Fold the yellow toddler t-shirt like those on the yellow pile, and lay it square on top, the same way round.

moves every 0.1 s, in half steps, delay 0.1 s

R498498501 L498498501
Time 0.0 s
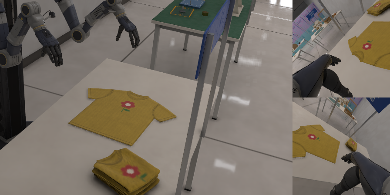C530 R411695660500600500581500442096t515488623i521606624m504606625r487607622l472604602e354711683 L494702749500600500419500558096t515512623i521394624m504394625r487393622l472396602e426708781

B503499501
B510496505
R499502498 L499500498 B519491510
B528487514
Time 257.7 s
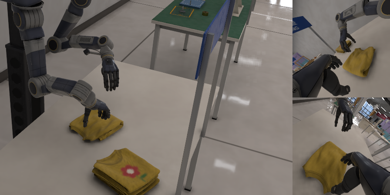C530 R468738608494600505559500581085t515497624i521596626m504597626r487597621l472598605e406714629 L480729670512593465473536589070t515495624i521411625m504411625r487410621l473409608e400710737

R504500536498502496500 L537502567495476498500e483492488
R504500536 L532502567496476497500
R506502535500500496500 L528504567496478497500e487492504
R507504532 L526506567496478497500e487492515
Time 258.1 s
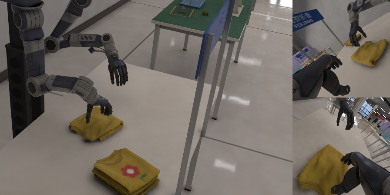C530 R470738616496600504559499581085t515497624i521596626m504597626r487597621l472598605e403715632 L489729684519592465458540581070t515495624i521411625m504411625r487410621l473409608e396708736

R504504531500502496500 L522508565496478497500e485492516
R503504530 L519508562496480497500e486492509
R503506530499500498500 L516508557496482497500e487494511
R504506527498500496500 L515508553498482496500
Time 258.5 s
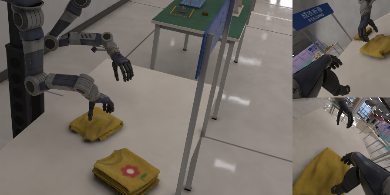C530 R472739622499600504560498580085t515497624i521596626m504597626r487597621l472598605e400716635 L494731698526590465446544572070t515495624i521411625m504411625r487410621l473409608e394706738

R502506523 L513508549499482498500e489494505
R502504521501500497500 L511508546497484499500e492496511
R502504519 L508508540497488499500
R502504517499500498500 L508506534499490498500e496498506
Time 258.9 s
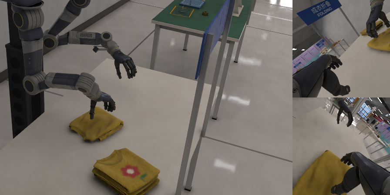C530 R473741627501600503560497580085t515497624i521596626m504597626r487597621l472598605e398716637 L498733709532589467438546564070t515495624i521411625m504411625r487410621l473409608e392705739

R501504515499502498500 L507506528499490498500
L503504516
hold
L498498501
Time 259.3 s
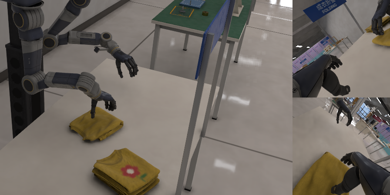C530 R473742630502600503561497579085t515497624i521596626m504597626r487597621l472598605e397716638 L499734714534588468435547560070t515495624i521411625m504411625r487410621l473409608e392705740

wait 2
R498498501
hold
R498498501 L497498499
hold
R498498501
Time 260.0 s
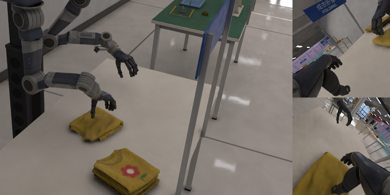C530 R473741630502600503561497579085t515497624i521596626m504597626r487597621l472598605e397716638 L499734713534589468435547561070t515495624i521411625m504411625r487410621l473409608e391705740

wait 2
R496504502
R494508501498500501500
R493514499496502502500
R492516502495504503500
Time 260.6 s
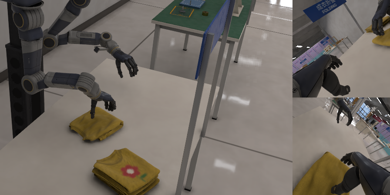C530 R473743630501600502561498579085t515497624i521596626m504597626r487597621l472598605e396717639 L499734713534589468435547561070t515495624i521411625m504411625r487410621l473409608e391705740

R492518502495504503500
R494520501495502503500
R495522503495502504500
R496522502
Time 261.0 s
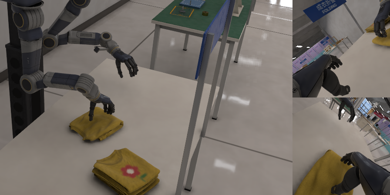C530 R472747630499600498563502578085t515497624i521596626m504597626r487597621l472598605e394717640 L499734713534588468435547561070t515495624i521411625m504411625r487410621l473409608e391705740

R496522502
R496522500
R497520499
R498518501
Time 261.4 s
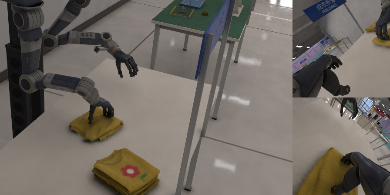C530 R471752630498600498563503578085t515497624i521596626m504597626r487597621l472598605e393717641 L499734713534589468435547561070t515495624i521411625m504411625r487410621l473409608e391705740

R498514501
R498512501
hold
hold
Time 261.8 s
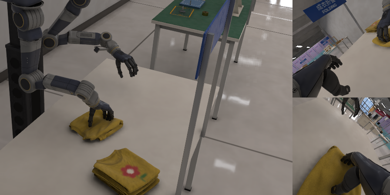C530 R471755630498600498563503578085t515497624i521596626m504597625r487597621l472598605e392717642 L499734713534588468435547561070t515495624i521411625m504411625r487410621l473409608e391705740

hold
Rr501500501
hold
R498502501i500501500m501500500
hold
R498504501
hold
R498504501
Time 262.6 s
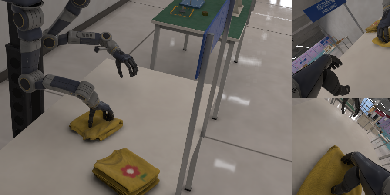C530 R471756630498600498563503578085t515497624i521597626m504597625r488597621l472598605e392717642 L499734713534588468435547561070t515495624i521411625m504411625r487410621l473409608e391705740

Rr500500499
Rr499500499
Rm500501500
hold
R502502504498504501500t500501501
R505502506498510501500
R509502509500512500500
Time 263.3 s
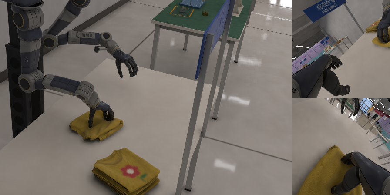C530 R472756630498600497566503575086t515496625i521597626m504597625r487597621l472598605e392717642 L499734713534588468435547561070t515495624i521411625m504411625r487410621l473409608e391705740

R512502512500514500500r500498500l500498501
R515502513500518500500t500505500i500498500m500498500r500495500l501496502
R516502515500520500500t500510501i500495501m500497500
R517504516500522500500t500513501i500493501m500496500
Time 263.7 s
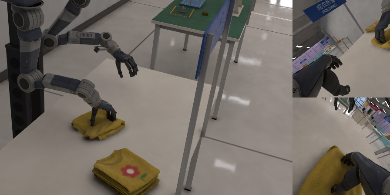C530 R475756633498600498575503566080t515500625i521595626m504595625r487594621l472594607e390717643 L499734713534588468435547561070t515495624i521411625m504411625r487410621l473409608e391705740

R517504516500522500500t500509500m500497500r500497501l500497501
R518502518500522500500t501504500i500498500r500497501
R519504517498522501500t501500499r500496500l500497501
R519504515500522500500m500499500r500496500l500497501
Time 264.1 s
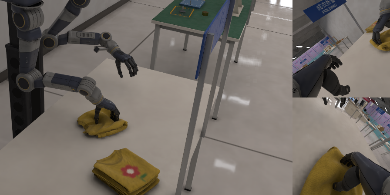C530 R479756636498600498585503553070t515505625i521590626m504591625r488590622l472591608e389717643 L499734713534588468435547561070t515495624i521411625m504411625r487410621l473409608e391705740

R517502516500520500500t500499499i500501499
R514502515500518500500i500500499r500497500l500497501
R513502514500516500500m500499500r500497500
R510502511500514500500t501502500i500499500m500498500r500496500l500497500
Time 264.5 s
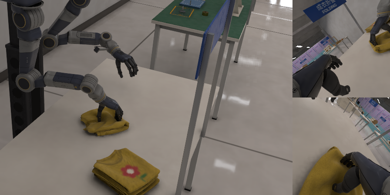C530 R483756639497600498591503541072t514503624i521590625m504590625r488587621l473588609e389717643 L499734713534588468435547561070t515495624i521411625m504411625r487410621l473409608e391705740

R508502507500512500500i500499500
R504502505i500499500r500497500l500498500
Ri500499500m500499500l500499500
R499502503r500498500
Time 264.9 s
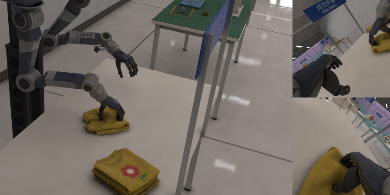C530 R485756640497600499593503536068t515504624i521588625m504587625r488583622l473584609e389717643 L499734713534588468435547561070t515495624i521411625m504411625r487410621l473409608e391705740

Rl500499500
Rt500502500l500499500
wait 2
Rt500499501i500502500m500502501r500503500l500504500
R498500501t500494501i500507500m500508501r500511500l500509498
Rt500492500i500510500m500511500r500514500l500511497
Rt500492500i500509500m500510500r500514500l500511496
Rt500494499i500507499m500507499r500510499
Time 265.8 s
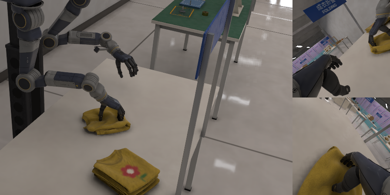C530 R485756640498600499593503536082t515499625i521595626m504595625r488594622l472594607e389717643 L499734713534588468435547561070t515495624i521411625m504411625r487410621l473409608e391705740

Rt500496499m500505500r499507499
hold
R498500501
Rt501499500m499501500r500501500
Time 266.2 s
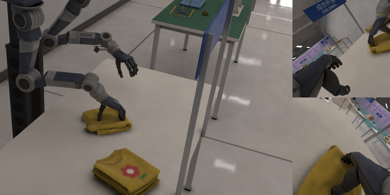C530 R484756640497600499593503536092t515493624i521600625m504600625r487602621l472599605e389717643 L499734713534588468435547561070t515495624i521411625m504411625r487410621l473409608e391705740

Rr500500501
Ri500499500m499500500r500499501
R498500501i500499501r500498500
Rt500501500i500499501m500499500r500498500
R500500504501504502500i500499501r500498500
R502500508500508500500i500498500
R503500510500512500500m500499500r500498500
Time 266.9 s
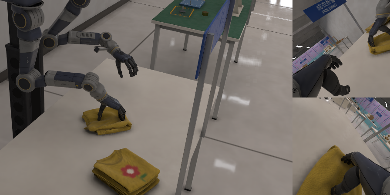C530 R485756640497600499594503533090t515494624i521599626m504599625r487600622l472599605e388717643 L499734713534589468435547561070t515495624i521411625m504411625r487410621l473409608e391705740

R504500513500514500500t500501501
R505500515500516500500i501500500m501500501
R505500515500518500500t501502501
R506500517500520500500
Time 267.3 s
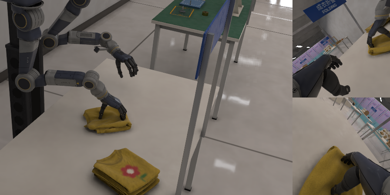C530 R486756643497600499598503521088t515495625i521598625m504598626r487599621l472599605e387717643 L499734713534588468435547561070t515495624i521411625m504411625r487410621l473409608e391705740

R507500519500522500500
R507500519500522500500t500502500i500498500m500500499r500494500l500498501
R508502521500522500500t500506501i499496501m500498500l500495502
R510502520500524500500t500509502i499495501
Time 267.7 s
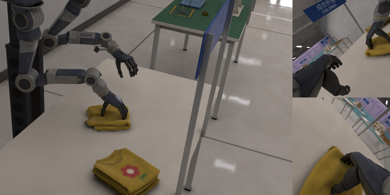C530 R488756648497600500600503504085t515497625i521596626m504597625r487594621l472597606e387717643 L499734713534588468435547561070t515495624i521411625m504411625r487410621l473409608e391705740

R510500520500524500500t500507501m500498500r500497500l500496502
R508500521500524500500t501502500i500499500
R506502522500524500500t501499500m500501500
R507502519500522500500t501497499m500501500
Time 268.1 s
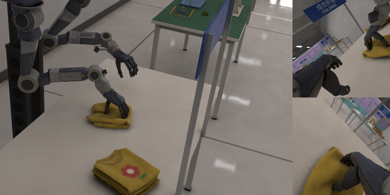C530 R490756652497600500599503485078t514501626i521594626m504595625r487592621l472593608e390717641 L499734713534588468435547561070t515495624i521411625m504411625r487410621l473409608e391705740

R507500519500522500500t501497499i500501499
R506500517500520500500t501498499
R505500515501518502500r500499500l500499500
R505500515500516500500r500498500
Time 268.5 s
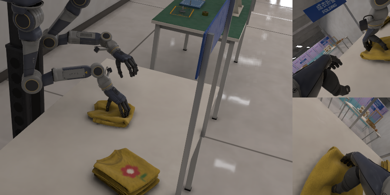C530 R492756656497600501595503470082t514498625i521595625m504595625r487592621l472593608e394717640 L499734713534588468435547561070t515495624i521411625m504411625r487410621l473409608e391705740

R504500513500514500500i500499500m500499500l500499500
R503500510500512500500
R502500508500510500500
Rr500499500
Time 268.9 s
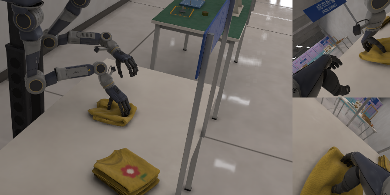C530 R493756658497600501592503461081t514498625i521594625m504595625r488590621l472592608e397717640 L499734713534588468435547561070t515495624i521411625m504411625r487410621l473409608e391705740

hold
Rl500499501
hold
hold
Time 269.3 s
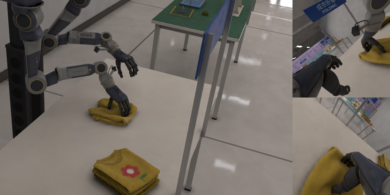C530 R493756658497600501592503461081t514498625i521594625m504595625r488590621l472591608e397717640 L499734713534588468435547561070t515495624i521411625m504411625r487410621l473409608e391705740

Le497498512
Le497498521
hold
hold
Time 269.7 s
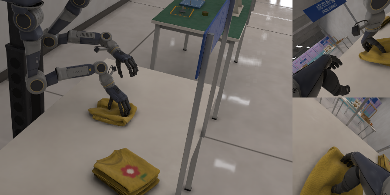C530 R493756658497600501592503461081t514498625i521594625m504594625r488590621l472590609e397717640 L499734713534589468435547561070t515495624i521411625m504411625r487410621l473409608e391704743

hold
B499500500
B492500500
R498500501 B481500500
B468500500
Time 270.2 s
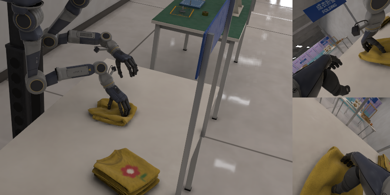C530 R492756659497600501592503461081t515498625i521594625m504595625r488590621l472590609e394717641 L498734714534589468435546561070t515495624i521411625m504411625r487410621l473409608e387704744

B457500500
B448500500
B442500500
B439500500
